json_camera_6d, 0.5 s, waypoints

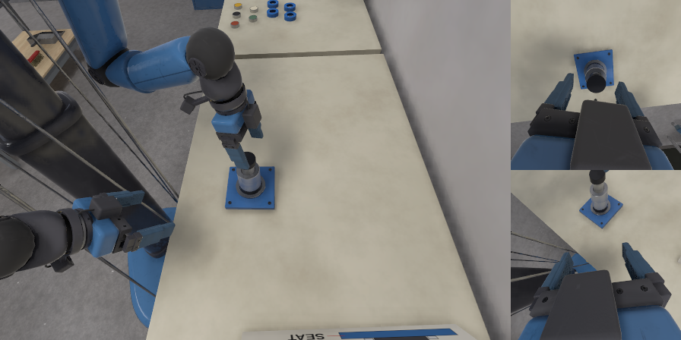R -203 84 518, 53 -5 84, 73 54 -43, 94. L -13 -49 585, 25 59 76, -34 79 -50, 80. Base. Camera 634, -7 -55 -83
{"right": {"position": [-0.203, 0.084, 0.518], "rotation": [0.430, -0.842, -0.325, 0.728, 0.536, -0.426], "gripper": 0.094}, "left": {"position": [-0.013, -0.049, 0.585], "rotation": [0.905, 0.135, -0.404, -0.343, 0.794, -0.502], "gripper": 0.080}, "base": [0.000, 0.000, 0.000]}

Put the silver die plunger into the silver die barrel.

{"right": {"position": [-0.203, 0.085, 0.518], "rotation": [0.430, -0.842, -0.326, 0.728, 0.537, -0.426], "gripper": 0.094}, "left": {"position": [0.078, -0.103, 0.588], "rotation": [0.896, 0.121, -0.427, -0.345, 0.795, -0.499], "gripper": 0.080}, "base": [0.000, 0.000, 0.000]}
